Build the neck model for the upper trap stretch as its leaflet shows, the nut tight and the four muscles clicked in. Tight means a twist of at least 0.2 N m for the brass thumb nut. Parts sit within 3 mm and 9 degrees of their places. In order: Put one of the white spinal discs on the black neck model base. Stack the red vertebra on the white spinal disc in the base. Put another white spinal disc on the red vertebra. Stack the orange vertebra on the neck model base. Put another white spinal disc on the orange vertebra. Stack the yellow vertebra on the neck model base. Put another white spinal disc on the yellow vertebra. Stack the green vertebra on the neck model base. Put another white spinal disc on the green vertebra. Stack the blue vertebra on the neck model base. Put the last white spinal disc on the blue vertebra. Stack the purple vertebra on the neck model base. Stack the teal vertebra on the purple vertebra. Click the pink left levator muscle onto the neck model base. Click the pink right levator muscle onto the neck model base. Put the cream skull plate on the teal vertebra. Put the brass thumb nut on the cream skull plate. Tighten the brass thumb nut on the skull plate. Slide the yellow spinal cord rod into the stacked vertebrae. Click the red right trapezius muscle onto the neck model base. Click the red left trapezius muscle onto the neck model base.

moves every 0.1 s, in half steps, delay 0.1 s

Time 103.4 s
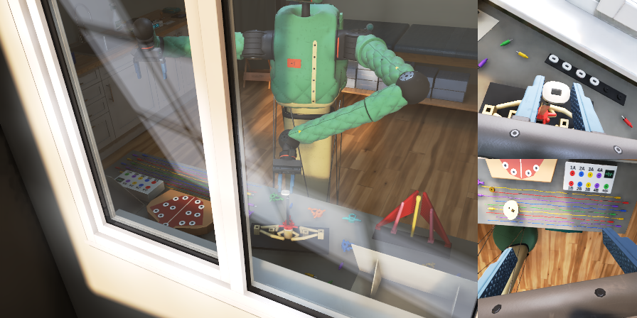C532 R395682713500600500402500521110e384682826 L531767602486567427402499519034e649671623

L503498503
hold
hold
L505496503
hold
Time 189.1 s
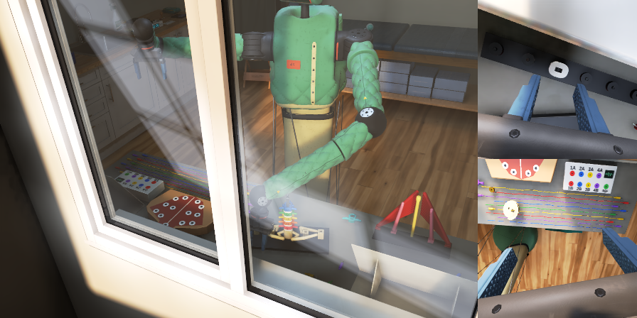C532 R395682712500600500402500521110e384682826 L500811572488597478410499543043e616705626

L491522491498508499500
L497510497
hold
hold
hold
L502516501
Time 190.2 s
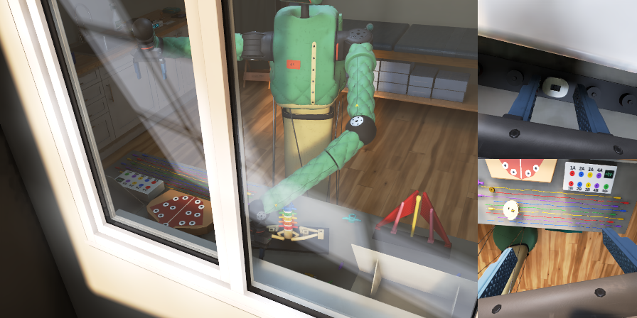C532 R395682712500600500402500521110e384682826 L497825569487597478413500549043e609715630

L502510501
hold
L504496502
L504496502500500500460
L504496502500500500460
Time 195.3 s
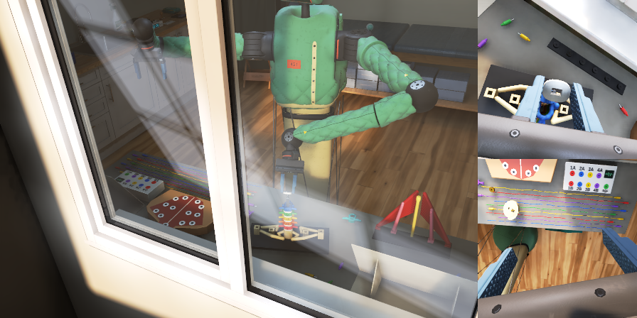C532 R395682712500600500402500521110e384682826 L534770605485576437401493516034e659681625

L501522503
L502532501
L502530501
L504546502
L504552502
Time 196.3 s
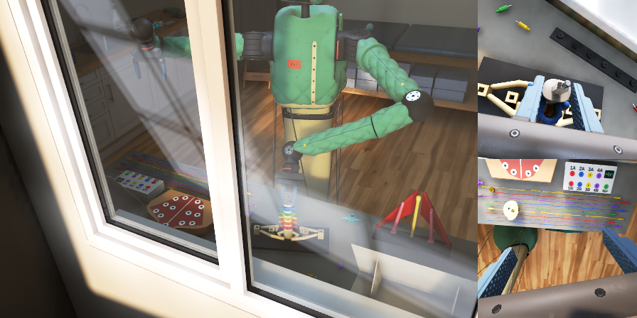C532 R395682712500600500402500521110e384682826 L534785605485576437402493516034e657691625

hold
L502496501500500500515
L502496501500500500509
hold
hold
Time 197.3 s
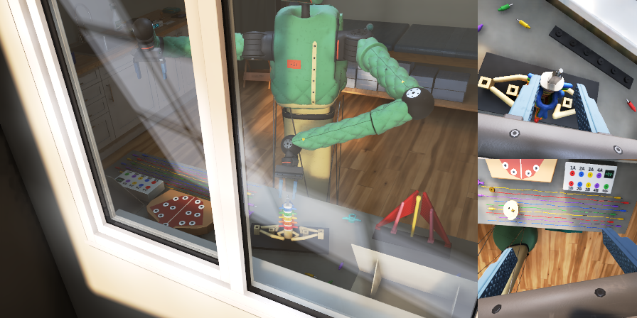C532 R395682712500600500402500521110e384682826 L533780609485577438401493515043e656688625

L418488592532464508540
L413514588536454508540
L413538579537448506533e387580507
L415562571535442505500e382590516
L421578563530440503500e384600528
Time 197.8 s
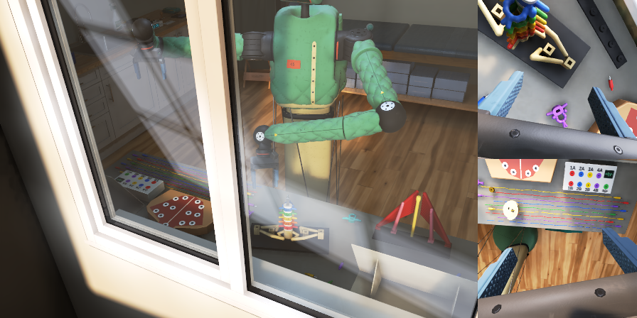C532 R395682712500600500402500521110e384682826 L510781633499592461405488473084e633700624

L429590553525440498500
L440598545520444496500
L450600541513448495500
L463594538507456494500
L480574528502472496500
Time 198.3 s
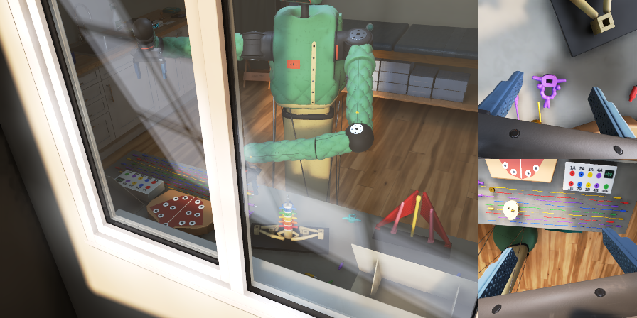C532 R395682713500600500402500521110e384682826 L493806645517597483431499428084e608725633

L494560522500486500500
L502534510e483518512
L505514504
hold
hold
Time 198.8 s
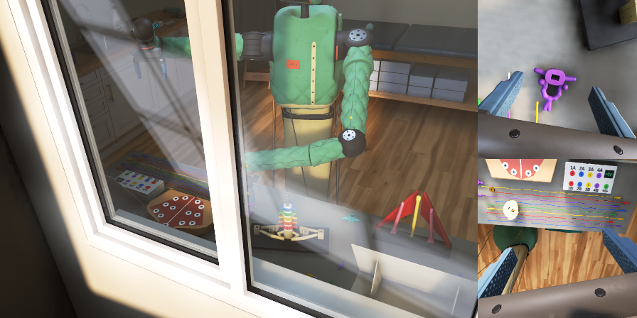C532 R395682713500600500402500521110e384682825 L491818648519597485438500421084e603734638

L502498501
hold
hold
L502498501
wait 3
L507516499
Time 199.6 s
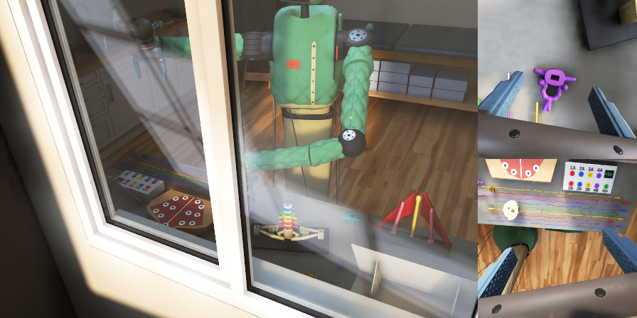C532 R395682713500600500402500521110e384682825 L491818648519597485438500422084e603734638

L512536497500502500500
L512546497
L510544498500502500500
L507536499
L504526500
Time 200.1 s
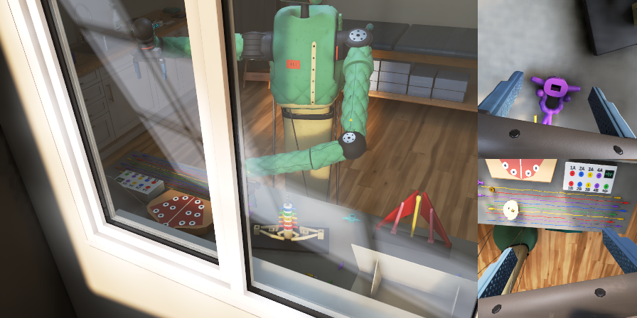C532 R395682713500600500402500521110e384682825 L493827647519597485437500422084e603738640

L504512500
hold
hold
L502496501500500500460
L502496501500500500460
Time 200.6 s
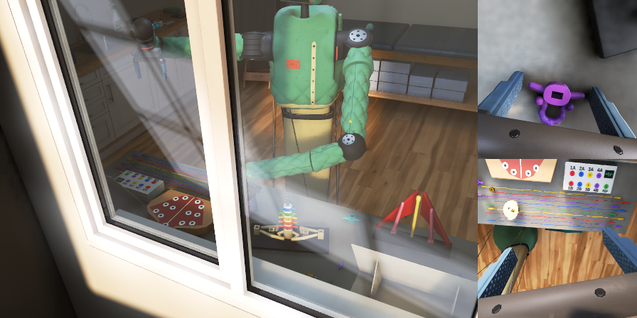C532 R395682713500600500402500521110e384682826 L493831647519597485437500422084e603740641

L502496501500500500460
L502496501500500500460
L502494501500500500490
L501486503500500500490
L501476503499500502490
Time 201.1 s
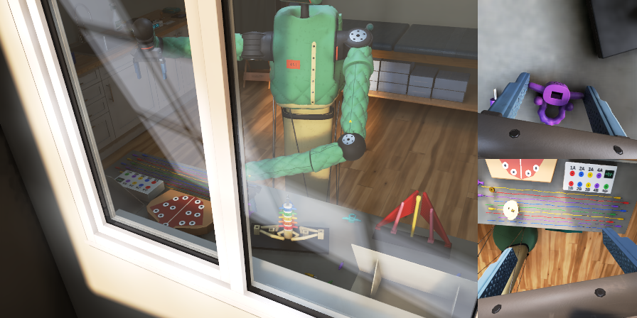C532 R395682713500600500402500521110e384682825 L493830647519597485437501422069e603740641

L502464501
L504456500500500500500
L502456501e488478492
L501462503
L501476503
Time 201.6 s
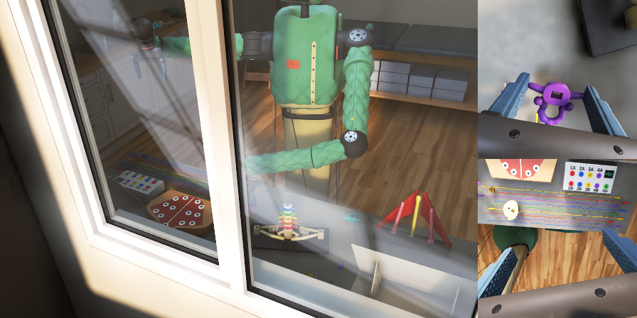C532 R395682713500600500402500521110e384681826 L493821647519597485437500423069e605736639

hold
hold
hold
L517474497500504500500
L535448490498512499500
L555424472496528500500
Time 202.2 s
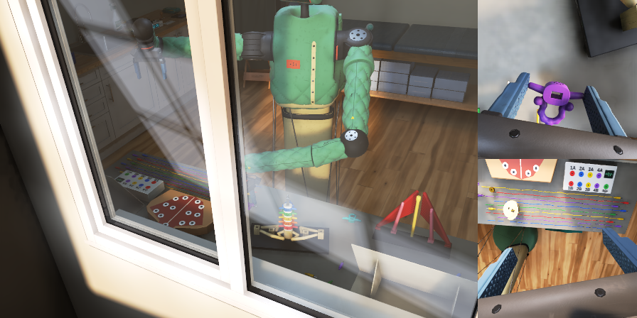C532 R395682712500600500402500521110e384681826 L494818647519597485436500423069e606733637

L568412457496544500500
L574402444496554500500
L572402439496560500500e579402462
L571402440496562498500
L571402442499562497500
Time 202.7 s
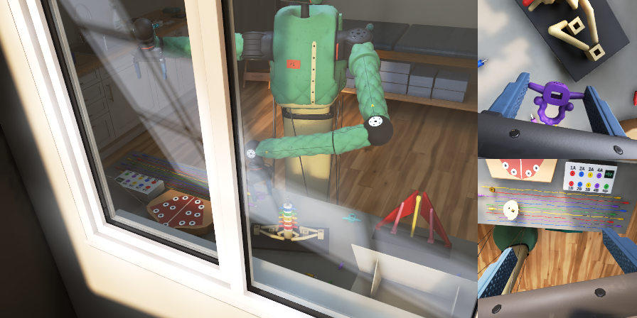C532 R396682712500600500402500521110e384681826 L509798637511596476414497450069e627713627

L568406439503560499500
L562412432504556500500
L551422427505548498500
L541436426505538498500
L524460443503524499500
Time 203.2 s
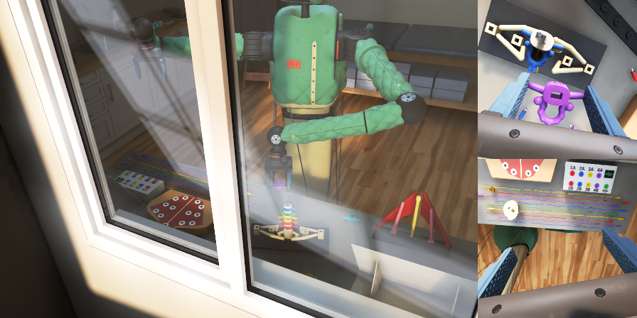C532 R395682713500600500402500521110e384682826 L527773618497597474400499505069e652691624

L512482464501512498500
L505496485
L502496496500502500500
hold
L504496502
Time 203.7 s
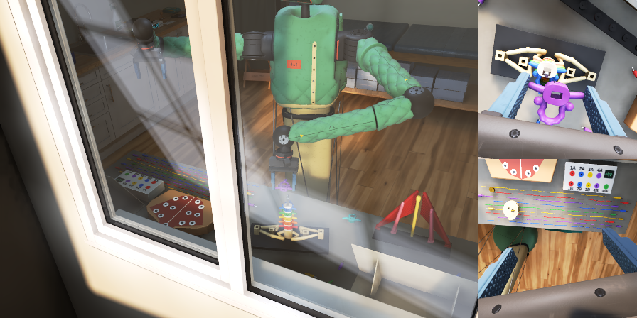C532 R395682712500600500402500521110e384682826 L530768609495597476402500517069e657687625

hold
hold
L510500492
L517502482
L518502480
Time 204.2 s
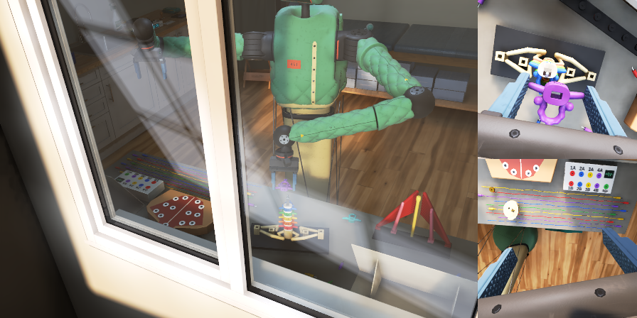C532 R395682712500600500402500521110e384682826 L531768608495597476402499518069e657687625

L515502487501500498500e492500498
L510504493e490500498
L506508496e486506498
L503512499e487512499
L502514501e487512499
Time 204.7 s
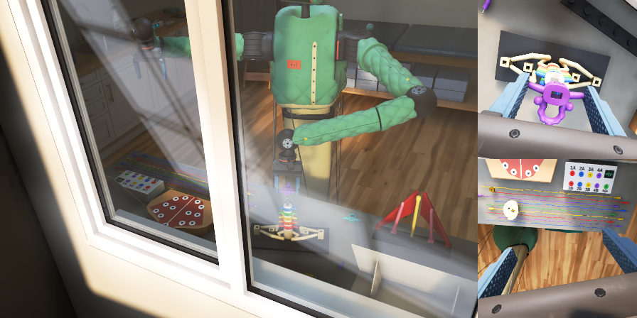C532 R395682713500600500402500521110e384682826 L533770604496597477402500518069e659687625

L504518502
L504520502
L504522502
L503524503
L503528503
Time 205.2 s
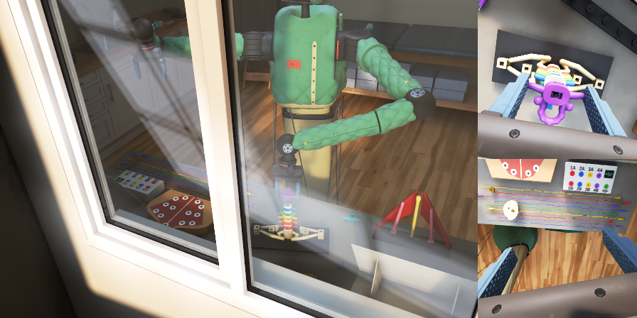C532 R395682713500600500402500521110e384682826 L533775604496597477402500518069e658689625

L502532501
L502530501
L502524501
L502510501
hold
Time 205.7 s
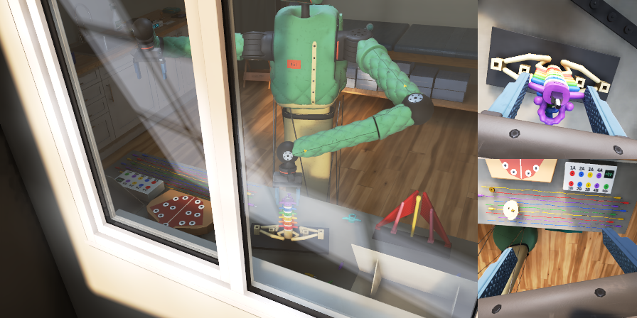C532 R395682712500600500402500521110e384682826 L533783604496597477402500518069e657694626

L504498502
hold
L502498501500500500515
hold
hold
hold
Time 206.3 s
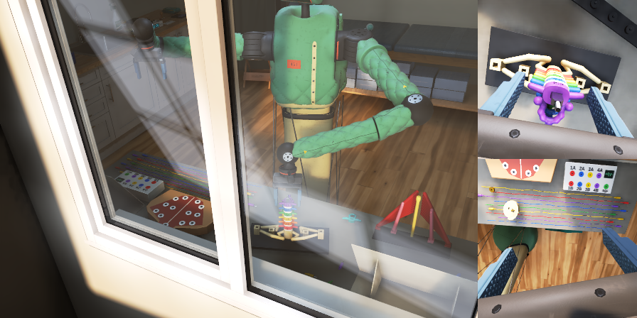C532 R395682713500600500402500521110e384682826 L533784604496597477402500518084e657695626

L503492503
L505474509
L513454515
L542444533
L576450550499500502513e567470513
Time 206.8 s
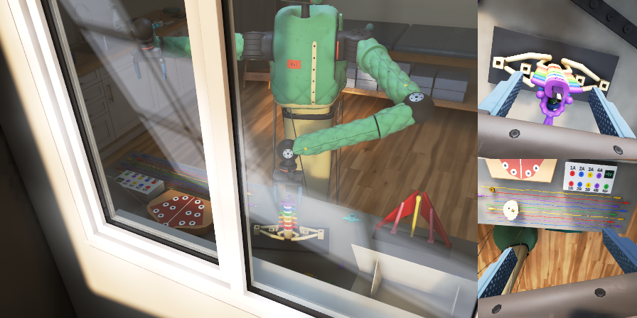C532 R395682712500600500402500521110e384682826 L534780605496597477402500518084e659692626

L606476553497500501500
L617506547496500498500
L621536538496500498500
L612554529496502500500
L605568526493506501500
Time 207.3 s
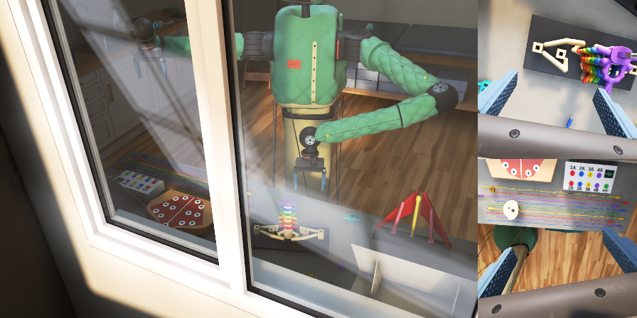C532 R396682713500600500402500521110e384682826 L560777617496596474402501518097e684689633

L600576531493508501500e578528545
L598578532492508503500
L598578532489510504500
L598576532489512504500
L597576534489512504500
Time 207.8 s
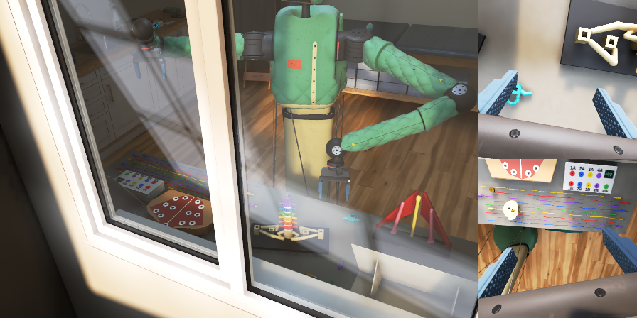C532 R395682712500600500402500521110e384682826 L586797624492594467403500525097e707697647

L587570531489512504500
L573566529492510503500
L544554518
L519542511
L504524506
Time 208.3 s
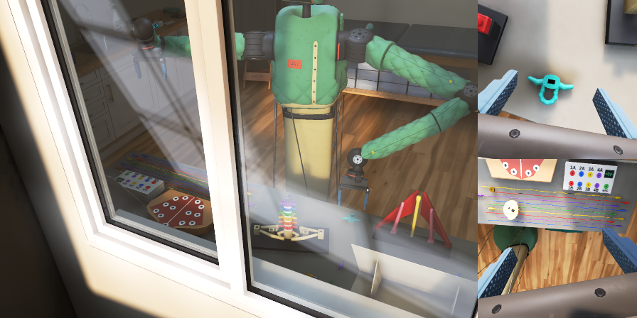C532 R396682713500600500402500521110e384682826 L605815632486591462406500533097e723703662

hold
L502498501
hold
L504500502
L503516497e487506490
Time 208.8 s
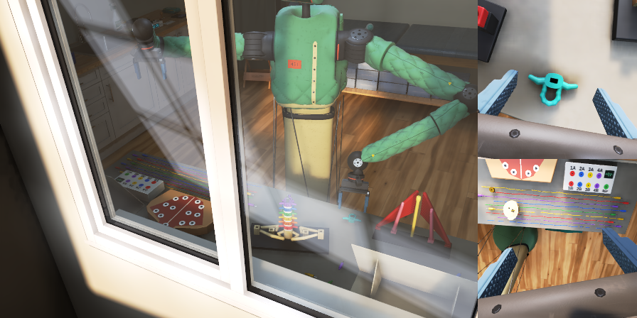C532 R395682712500600500402500521110e384682826 L606818632487591462406500533097e722705662

L503534493e482514487
L502544492e479522488
L501546494e480526491
L500538496497498501500e480524491
L502524496
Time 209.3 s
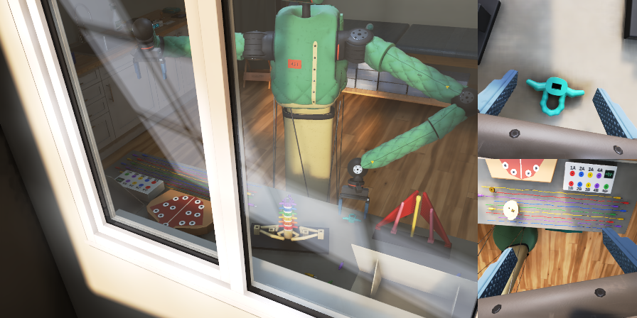C532 R395682712500600500402500521110e384682826 L606827630487592462406500533097e719709660

L503510499
hold
hold
L502498501500500500460
L502498501500500500460
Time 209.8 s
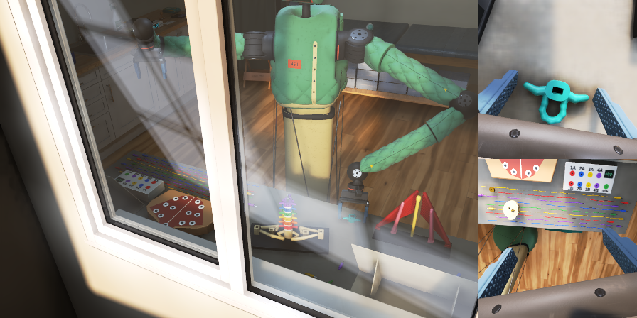C532 R395682713500600500402500521110e384682826 L606830630487591461405500532097e718711660

L502498501500500500460
L502498501500500500490
L501492503500500500490
L503482503500500500490
L504470502
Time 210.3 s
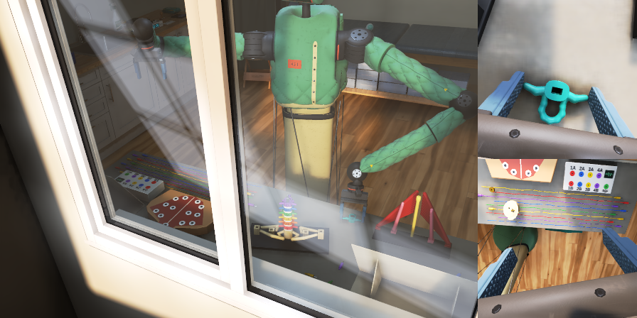C532 R395682712500600500402500521110e384682826 L605830630487591461405500532082e718711660

L502462501
L502456501
L502458501
L501468503
hold
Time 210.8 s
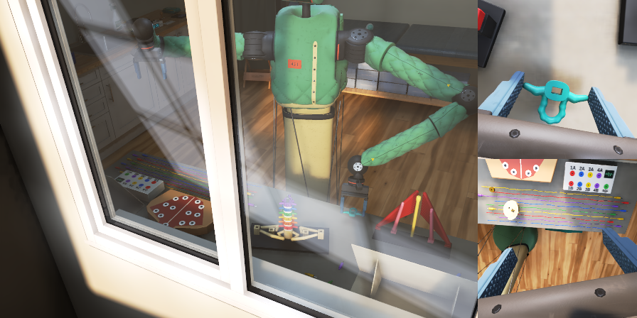C532 R395682713500600500402500521110e384682826 L606822630487591461405500532082e721706661

hold
L502498501
hold
L495484497
L482464492
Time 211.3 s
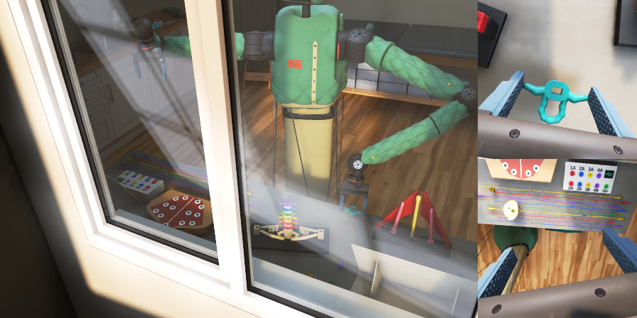C532 R395682712500600500402500521110e384682826 L606819630487591461405500532082e721705661

L460442486499500502500
L438424478498498504500
L420410474498496504500e445470446
L415406474499494502500
L413406478499494502500
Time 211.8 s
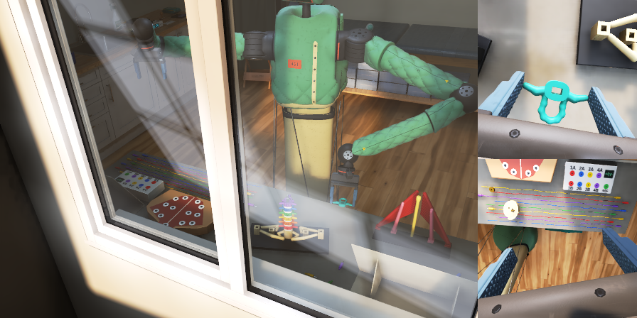C532 R395682713500600500402500521110e384682826 L591801624486590460405499530082e715700654

L411406479499494502500
L408414480500492500500
L401422476500492500500
L395430476500492500500
L393438475501492498500e385478443
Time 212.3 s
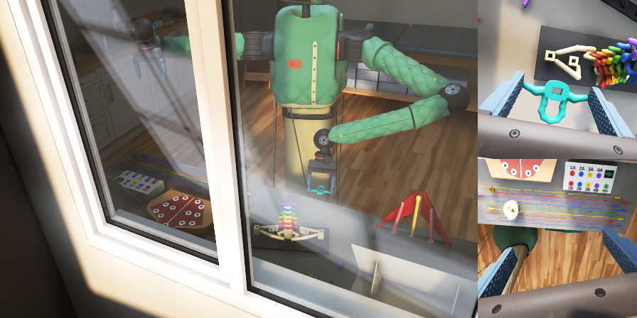C532 R395682713500600500402500521110e384682826 L565779618488590459403498524082e695693639

L396440472501492498500e383474448
L410444472501492498500
L434458476
L458480481498498499500
L481496489
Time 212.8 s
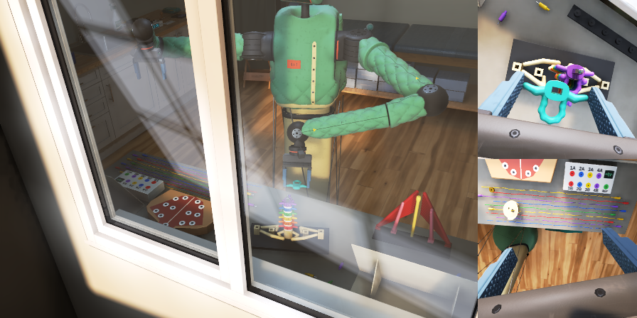C532 R395682712500600500402500521110e384682826 L542767611493591459402500518082e671687628

hold
L500498500
hold
hold
L490498493500498500500
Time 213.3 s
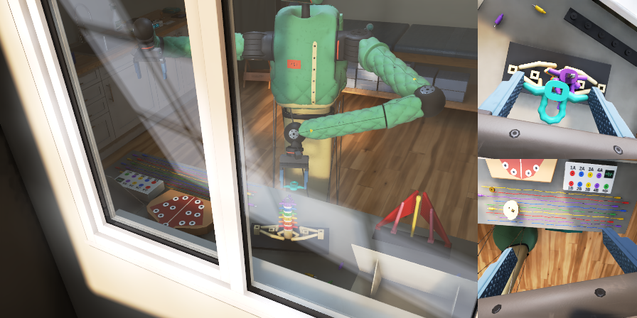C532 R395682713500600500402500521110e384682826 L540767609493591459402500518082e667687627

L481500485502498501500
L475500482
L478500485
L485500489
L492502494
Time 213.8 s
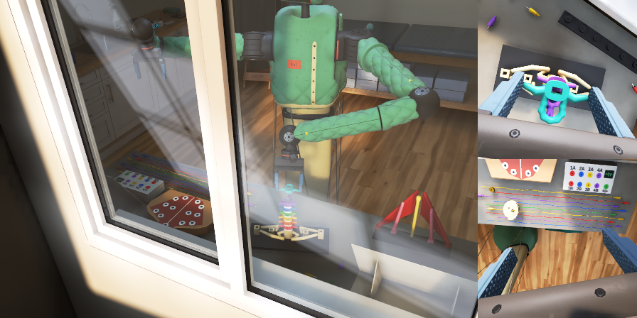C532 R395682712500600500402500521110e384682826 L534768605493591460401500517082e662688626

L497506497
L500510500
L502512501
L502514501
L502516501
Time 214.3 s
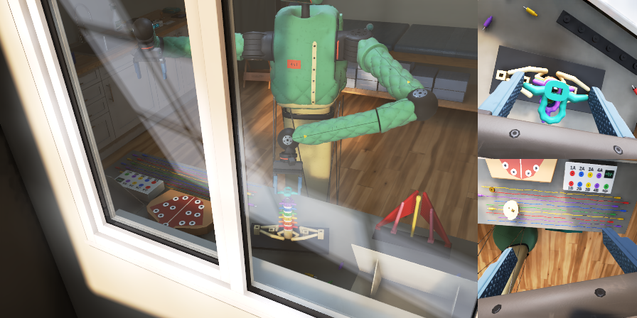C532 R395682713500600500402500521110e384682826 L533770605493591459401500517082e661690626

L501522503
L502528501
L502524501
L502522501
L502520501
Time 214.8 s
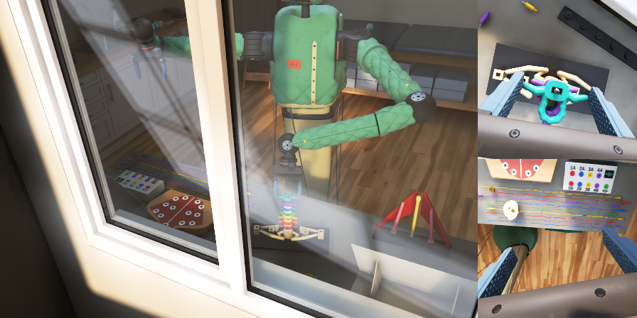C532 R395682713500600500402500521110e384682826 L533777605493591460401500517082e660693626

L502510501
hold
hold
hold
hold
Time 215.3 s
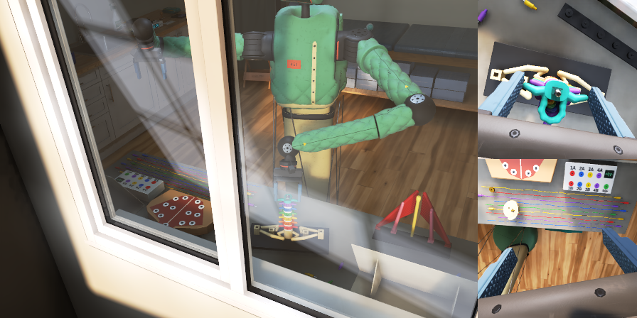C532 R395682713500600500402500521110e384682826 L533779605493591459401500517082e659695626

L502496501499500502515
hold
hold
hold
L504494502
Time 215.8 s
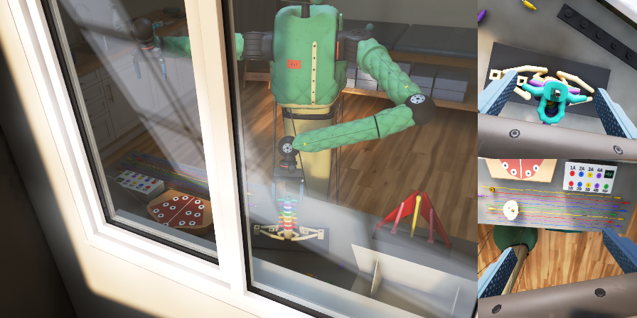C532 R395682712500600500402500521110e384682826 L533779605492591459401499517097e660695626

L503480508
L505464513
L511458514
L518462513500498500500
L526470510
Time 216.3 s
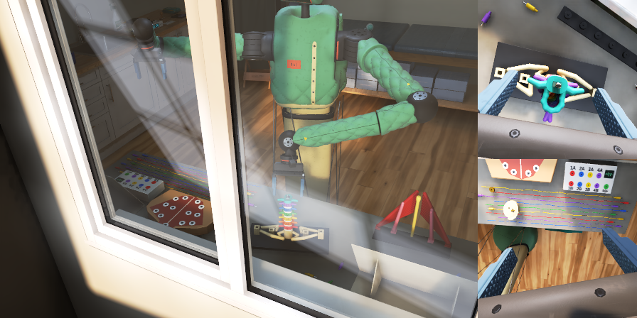C532 R395682713500600500402500521110e384682826 L534773607492591459401499517097e661692626

L536476508501496503460e524486505
L548478505500492504460
L558478503500490504460
L574478501501486507464
L590478502502482510500
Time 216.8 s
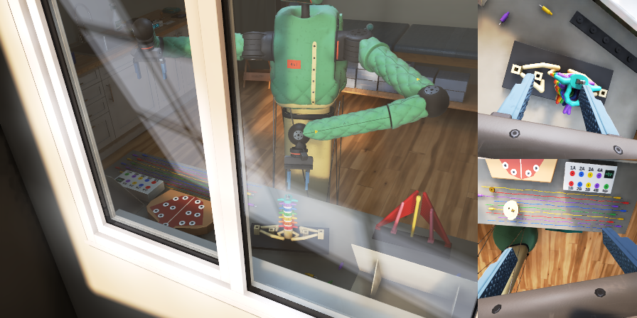C532 R395682712500600500402500521110e384682826 L546767608492591459401496511057e672689629

L610478500503478512500
L624478498507474514500
L627482497512470512500e610492557
L628486495518468513500e601490562
L625488491522466510500e594490563
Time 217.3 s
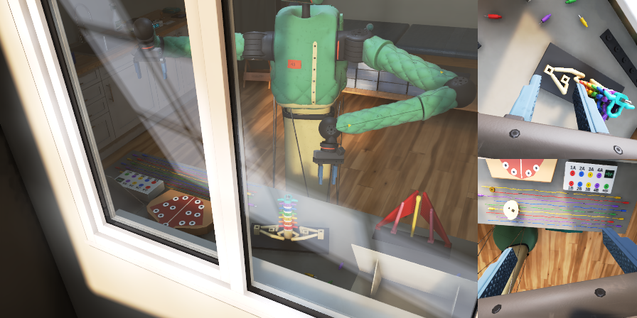C532 R396682713500600500402500521110e384682826 L572763607491592462401486490042e701687642

L627490488524464509500e587488564
L627494483525462507500
L627494477526462505500
L626494474525460503500
L628496475526460501500e548490549
